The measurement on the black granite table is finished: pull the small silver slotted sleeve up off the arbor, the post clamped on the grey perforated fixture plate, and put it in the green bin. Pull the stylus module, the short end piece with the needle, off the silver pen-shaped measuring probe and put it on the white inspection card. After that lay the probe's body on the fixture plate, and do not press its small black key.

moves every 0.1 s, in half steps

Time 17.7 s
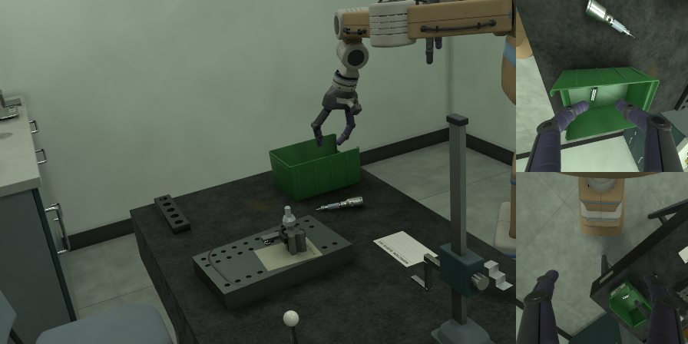C522 R595594643499600499459498409126t500426646i500574647e623519688 L524640622472595512416481449040t500529646i500472646e557557565

L534500400515398470500e498472433
L533502404511402471500e502476441
L530512412507408473500e504482452
L525526427502422476500
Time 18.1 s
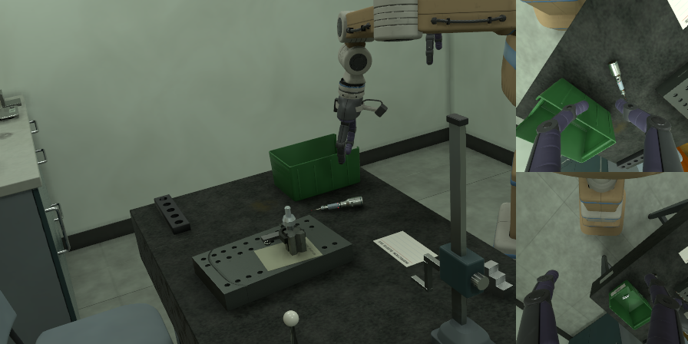C522 R595594643499600499459498409126t500426646i500574647e623520688 L531642601485599505470501405040t500528646i500472646e557552550

L517540452498448477500e499518494
L510552477495476481500
L505544493494492487500
L504530499497498493500
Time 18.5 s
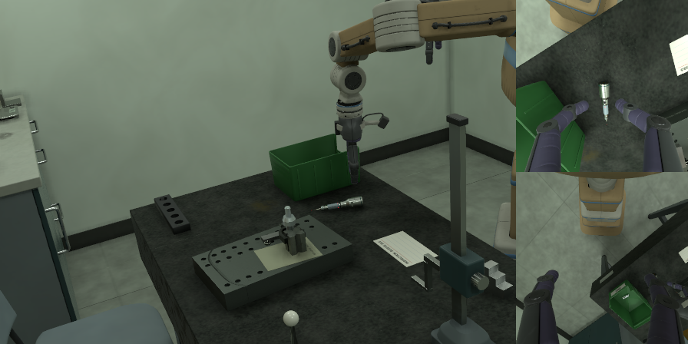C522 R594594643499600499459498409126t500426646i500574647e623520688 L533652594499600501495500400040t500528646i500472646e556557551

L504514501498500498500
hold
hold
hold
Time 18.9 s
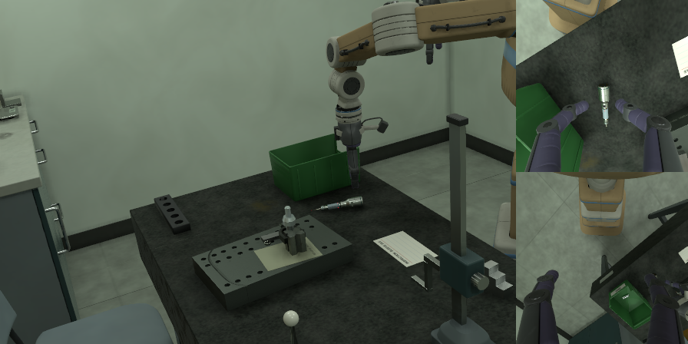C522 R595594643499600499459498409126t500426646i500574647e623519688 L533654594500600500495500400040t500528646i500472646e556558552

hold
Rt500512500i500488500 L499516496500496500500
L493536493500494500500
Rt500510499i500489499 L495544495500496500500
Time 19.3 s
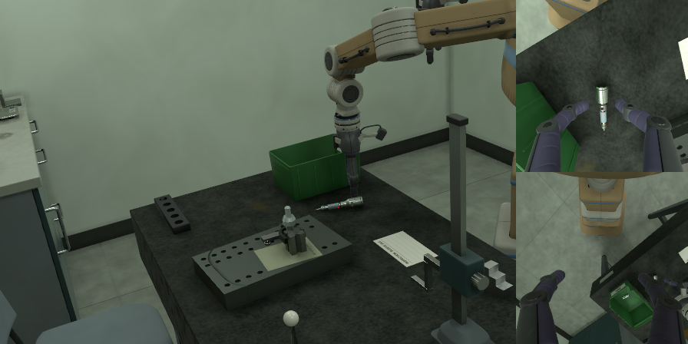C522 R595594643499600499459498409109t500437646i500562647e623520688 L532660593500600500498500400040t500528646i500472646e556561552

Rt500507499i500490499 L498542498
Rt500506500i500489500 L500534500
Rt500506500i500488500 L502526500
Rt500506500i500488500 L504516501
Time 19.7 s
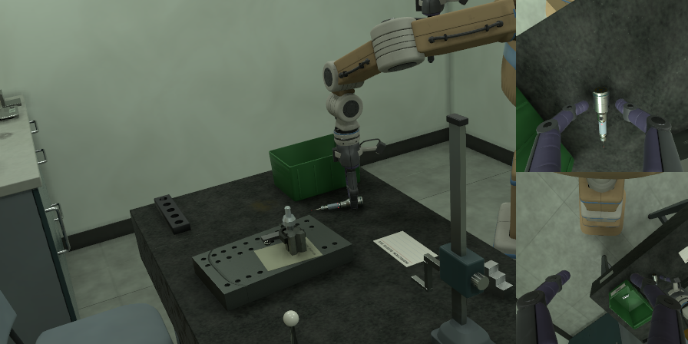C522 R595594643499600499459498409088t500444646i500550647e623519688 L531668593500600500498500400040t500528646i500472646e556566554

Rt500507500i500488500 L504508499
Rt500508500i500488500
Rt500508500i500488500 L502498500500498500500
Rt500508500i500489500
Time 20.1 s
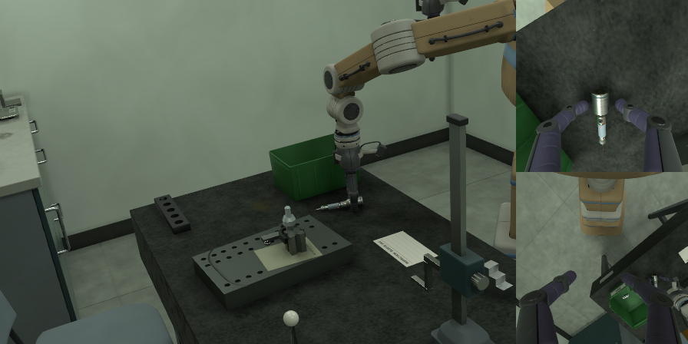C522 R595594643499600499459498409065t500454646i500535647e623519688 L531669593500600500499500400040t500528646i500472646e557567554

Rt500508500i500495500
Rt500509500i500496500
Rt500512500
Rt500505499i500490498
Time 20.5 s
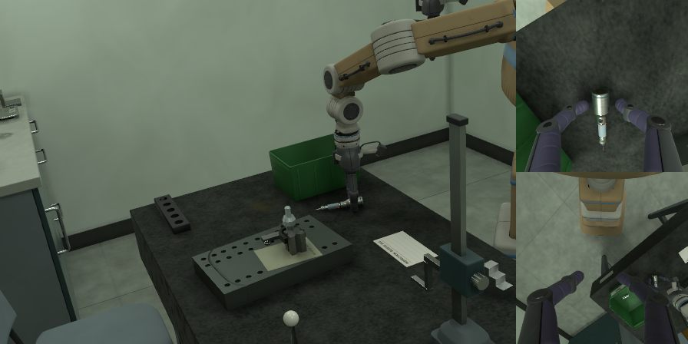C522 R595594643499600499459498409047t500466646i500530647e623519688 L531669593500600500499500400040t500528646i500472646e557567554

Rt500503500i500499500
Rt500505499i500493498
Rt500503501i500504501
R506496501
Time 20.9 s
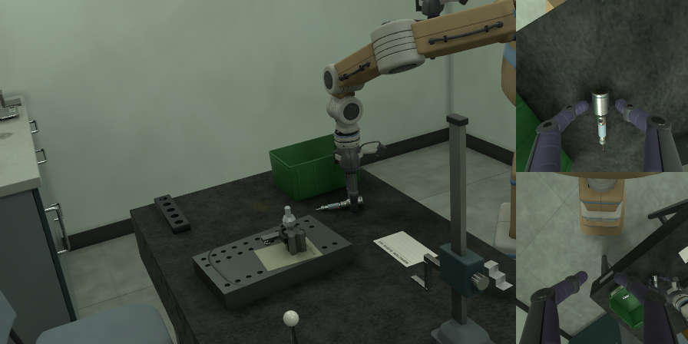C522 R595594643499600499459498409040t500470646i500527646e623519688 L531669593500600500499500400040t500528646i500472646e557567554

R508496503
hold
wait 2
R504498501 Lt500494499i500505500
hold
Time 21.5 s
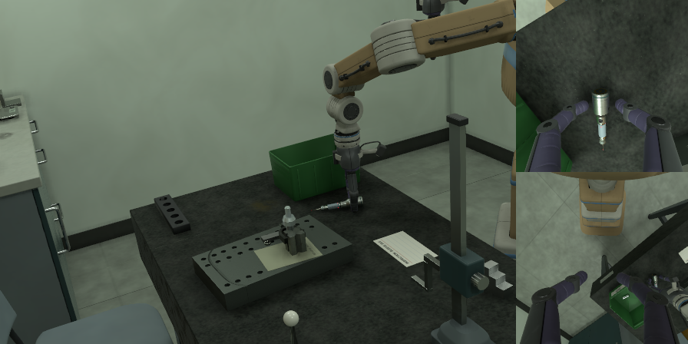C522 R595594643499600499459498409043t500470646i500530647e623519689 L531669593500600500499500400038t500527646i500473646e557567554

Lt500494500
Lt500496500i500505500
Lt500496500i500505500
Lt500495500
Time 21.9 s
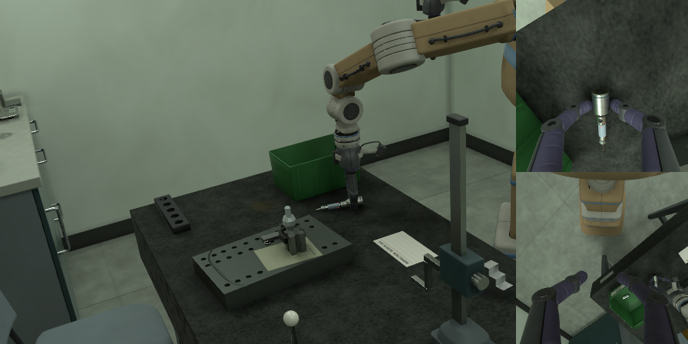C522 R595594643499600499459498409043t500470646i500530647e623519689 L531669593500600500499500400025t500520646i500479646e557567554

Lt500495500i500505500
Lt500501500i500501500
Lt500495498i500510497
Lt500487494i500521491
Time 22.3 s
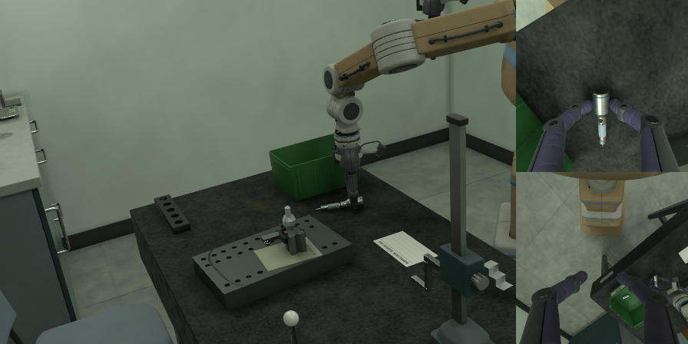C522 R595594643499600499459498409043t500470646i500530647e623519689 L531669593500600500499500400021t500519646i500480647e557567554

Lt500480491i500528486
Li500527487
L504494501
L504490501
R500502500495500507500 L504484501
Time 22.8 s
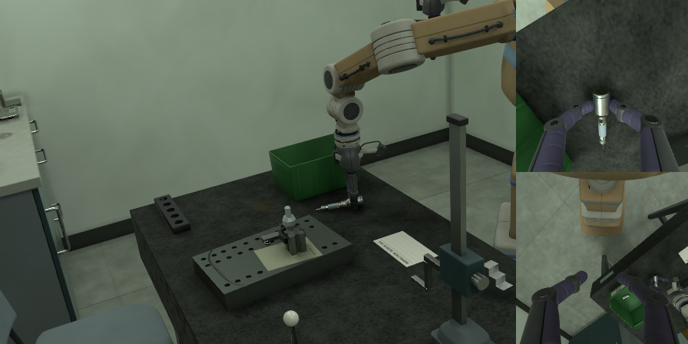C522 R595594643499600499459498409043t500470646i500530647e623519689 L531668593500600500499500400018t500517645i500482646e557567554

R490512498479500525500e507502564 L502476500
R478524496462500544500e514512608 L504464503
R473536491447500560500 L505444505502498500500
R470540487438500566500 L511432508506490501500
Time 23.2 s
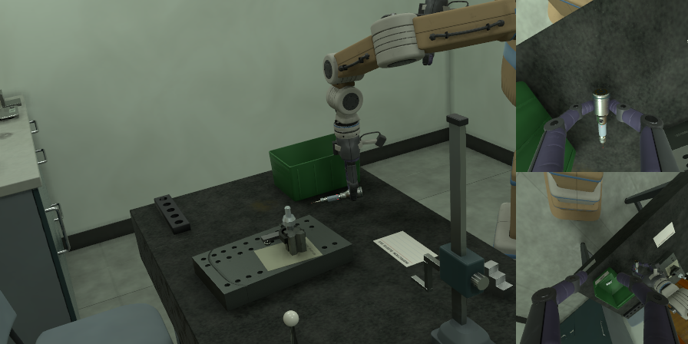C522 R589599641470592475465465413043t500470646i500530647e625524709 L532661593500600501499501400018t500517645i500482646e556563552

R471538483438500566500 L520430516512478502500
R471534481440500563500 L526430523518468501500e505468460
R474532483450500556500e539716600 L528438523520466501500
R479530492459504546500 L526450525518468503500
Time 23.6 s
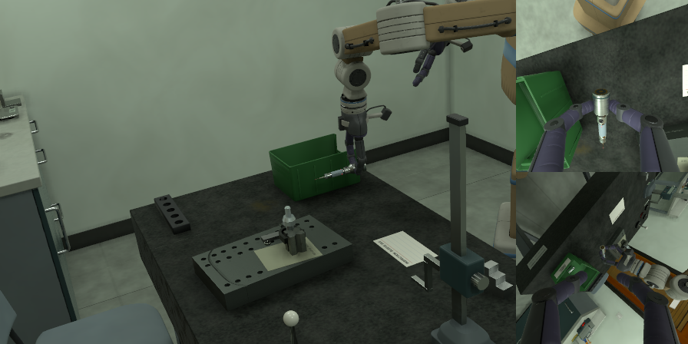C522 R581606636438553442492422438044t500470647i500530647e627559732 L536647598497599512520513403018t500517645i500482646e558556542

R479528494465504538500 L526458523516470503500
R474528496467504539500 L527458521516472503500
R465532490471504538500 L526456523515470505500
R450544473476504532500 L529448530519462509500
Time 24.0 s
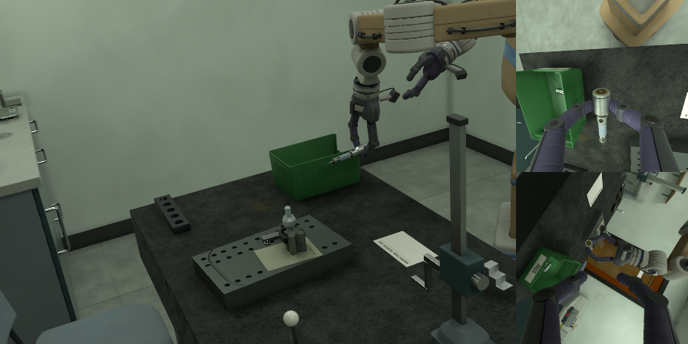C522 R575612633427521435512410458044t500470647i500530647e644598733 L541638604489597522540525412018t500517645i500482646e559555536

R442548459481502525500 L531446530521460510500
R450540459489502514500 L528452527519466509500
R463530467 L524460523515472509500
R476520477 L520472516509480506500
